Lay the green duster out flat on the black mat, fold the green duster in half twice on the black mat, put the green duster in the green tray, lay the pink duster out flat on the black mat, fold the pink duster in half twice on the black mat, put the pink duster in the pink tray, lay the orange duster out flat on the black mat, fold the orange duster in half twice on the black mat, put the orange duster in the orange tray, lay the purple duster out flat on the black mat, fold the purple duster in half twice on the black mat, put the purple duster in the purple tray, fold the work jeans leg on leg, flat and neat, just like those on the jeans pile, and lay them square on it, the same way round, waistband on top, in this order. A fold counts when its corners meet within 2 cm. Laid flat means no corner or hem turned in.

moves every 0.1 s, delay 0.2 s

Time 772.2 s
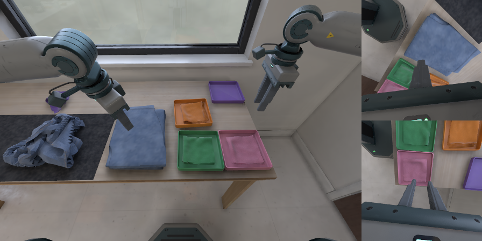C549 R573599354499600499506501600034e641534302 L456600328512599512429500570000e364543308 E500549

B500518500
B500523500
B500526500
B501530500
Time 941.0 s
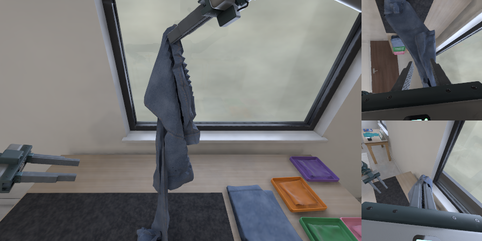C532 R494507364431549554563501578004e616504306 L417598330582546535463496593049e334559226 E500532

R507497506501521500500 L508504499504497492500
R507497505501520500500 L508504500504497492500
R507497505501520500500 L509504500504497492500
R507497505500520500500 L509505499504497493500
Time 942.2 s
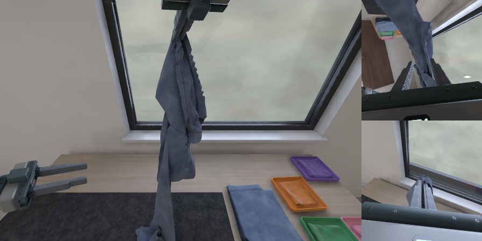C532 R498506371479552583597502524004e593482299 L423602331586521547453495588049e335567222 E500532

R503498506500521501500 L514504499505497489500
R502497506500521500500e459479503 L511503500505498491500
R502497506499520500500 L510503499505498491500
R502497505500520500500 L510504499505498490500
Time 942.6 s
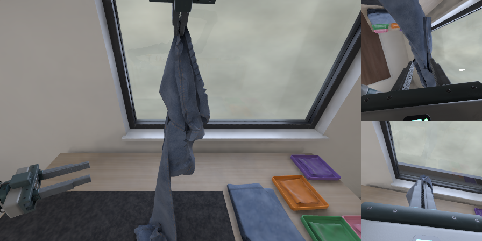C532 R499500373497554584600503502004e580477297 L426598331585511552449496586049e336578219 E500532

R503498505500520500500e462472515 L510506499506498489500
R502498505500520500500 L510505500506498488500
R502498506500520500500e463465522 L510505501507498488500
R501499505499520500500 L510507502508498486500
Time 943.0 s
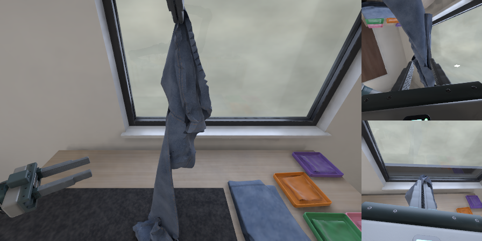C532 R499494376515555582598502481004e566472294 L428592331583505555445497584049e337580216 E500532

R501498505499520499500e449514510 L510507503509499486500
R501499504499521499500e444523509 L511509502510499484500
R500499504500519499500e444526506 L510509503510500484500
R501498503500516499500e448524501 L509507504510501485500
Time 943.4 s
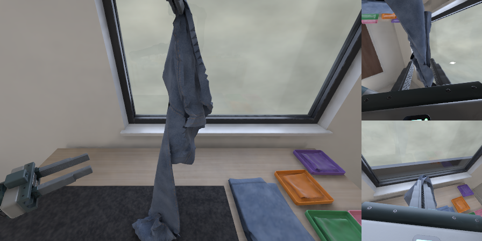C532 R499488378532557576592502460004e550473293 L430587330581499559441498581049e339585214 E500532

R501497500501512499500e455522498 L508506504509502487500
Re464521497
Re478510501
Re489500504
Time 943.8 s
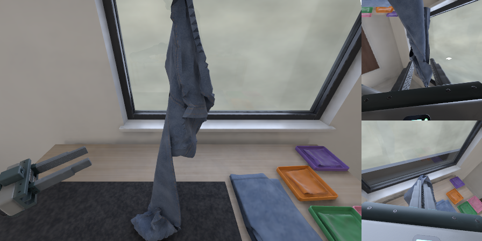C532 R499479379543558569584502446004e535474291 L431579330579492561439500579049e340588213 E500532

Re495496505 L506503504
Re496496505
Re497496505
Re497496505
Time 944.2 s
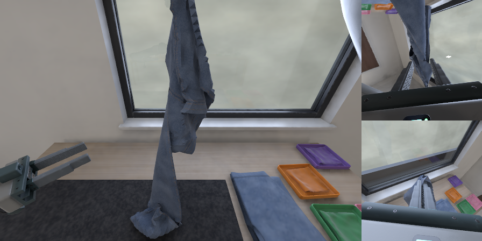C532 R499476379545557569583502445004e533473290 L431577330579491561439500579049e340588214 E500532

Re497495505
Re497495505
Re497495504
R502498498500501500500e497495504
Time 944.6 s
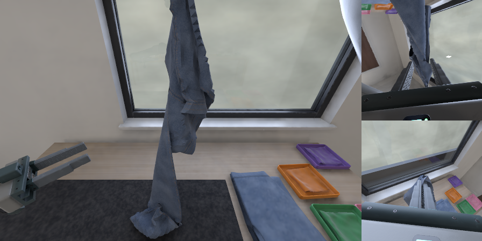C532 R499477379545557569583501445004e533474290 L431577330579491561439500579049e340588214 E500532

Re496494503
R501497498e496494503
Re497494502
R501497498e497494503
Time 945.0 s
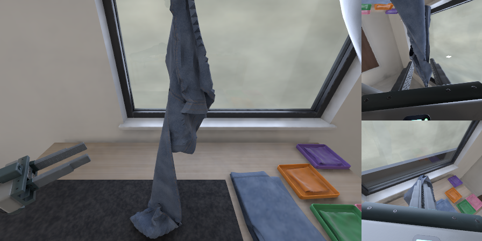C532 R499477379545557569583502444004e533474290 L431577330579491561439500579049e340588214 E500532

Re498494503
Re498494504
Re498494504
Re498494504
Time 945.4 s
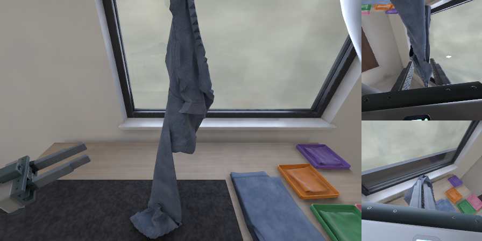C532 R499477379545557569583502444004e532473290 L431577330579491561439500579049e340588214 E500532

Re498494504
Re498494504
Re498494504
Re498494504
Re498494504
Re498494504
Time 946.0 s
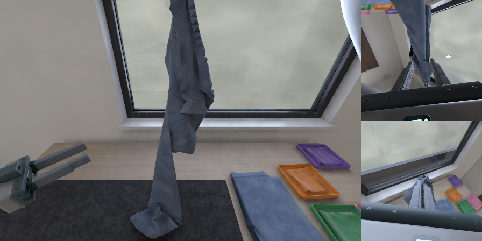C532 R499477379545557569583502444004e532473290 L431577330579491561439500579049e340588214 E500532

Re498494504
Re498494504
Re498494504
Re498494504
Re498494504
Re498494504
Re498494504
Re498494504
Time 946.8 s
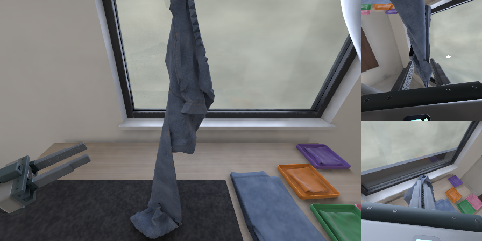C532 R499477379545557569583502444004e532473290 L431577330579491561439500579049e340588214 E500532

Re498494504
Re498494504
Re498494504
Re498494504
Re498494504
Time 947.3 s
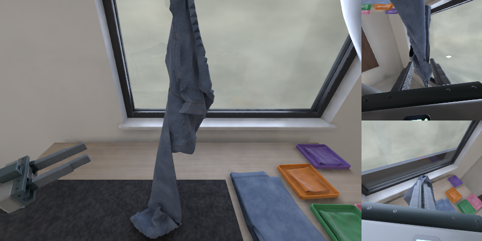C532 R499477379545557569583502444004e532473290 L431577330579491561439500579049e340588214 E500532

Re498495505 L506502504506503492495
Re498495505 L514500507507503492500
Re498495505 L524497511507502491500
Re498495505 L540492513508502490505
Re498495505 L558486516509502489500
Re498495505 L576481520510502487500
Re498495505 L594475524511502486500e489385656
Re502490507 L613471528512502485500e495406670
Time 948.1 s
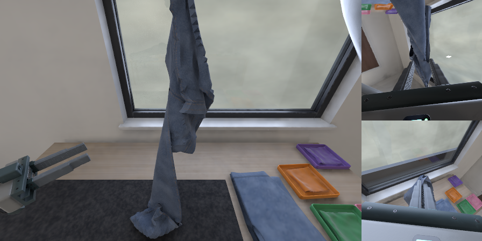C532 R499477379545557569583502444004e532473290 L431577330579491561439500579044e340588214 E500532

Re508482509 L634460528516504480500e505443680
Re511477510 L660440519523511471500e525507681
Re512476510 L687430512527517464500e550578676
Re511476509 L706429506528521457500e573629673
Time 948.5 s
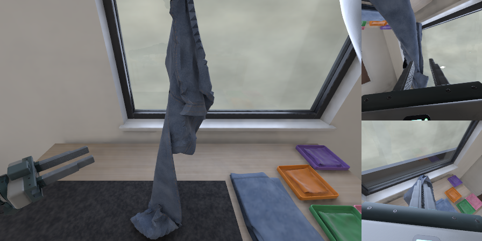C532 R499481379545557568583501444004e536473292 L427588339569510572428495569044e336569220 E500532

R501498497500500499500e509476509 L715433503528521451500e591664668
Re508476509 L710439500e604689651
Re521436521 L695445499522515443500e613710625
Re518444518 L671453497e613723598
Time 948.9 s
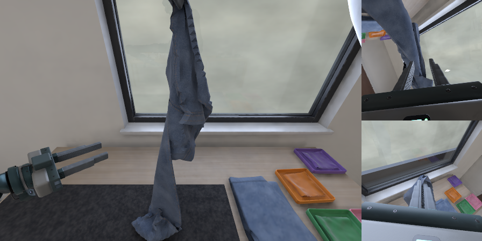C532 R499489379546557568583501444004e540473295 L441589344573515567436482574044e335559243 E500532

Re515451516 Le609725567
Re514453515 Le601713538
Re514454515 Le591692511
Re514454515 L545468502504491457500e579663491
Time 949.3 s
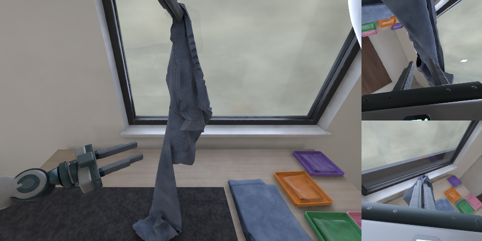C532 R499494379546558568583500444004e541475295 L472588344585501552449480584044e344579269 E500532

Re514454516 L522475505e564630478
R502497497e514454516 Le548592472
Re514454516 Le530553476
Re514454516 Le514520485
